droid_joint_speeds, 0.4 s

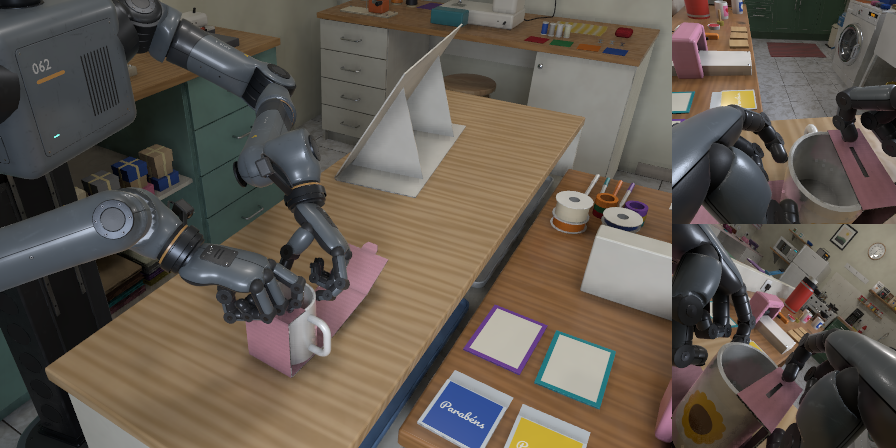R joints 12 62 -14 119 -146 54 -143, 568 -213 90, 33 3 -94, 94 10 34, 28, tips 17 16 108, 27 77 109, 6 44 75, -13 40 67. L joints 53 31 -64 99 39 -48 88, 585 -130 72, -15 -63 -77, -99 12 10, 21, tips 17 -21 108, 26 -72 109, 6 -44 75, -13 -40 67. Torso joints 656. Camera 855 -726 616, -29 79 -54, 94 35 0

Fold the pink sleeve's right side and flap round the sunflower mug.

[0.05, -0.21, -0.05, 0.19, -0.57, 0.61, 0.52, 0.70, 0.000, 0.000, 0.000, 0.000, 0.000, 0.000, 0.000, 0.000, 0.000, 0.000, 0.000, 0.000, 0.00, 0.00, 0.00, 0.01, 0.00, 0.00, 0.00, 0.78, 0.000, 0.000, 0.000, 0.000, 0.000, 0.000, 0.000, 0.000, 0.000, 0.000, 0.000, 0.000, 0.000]
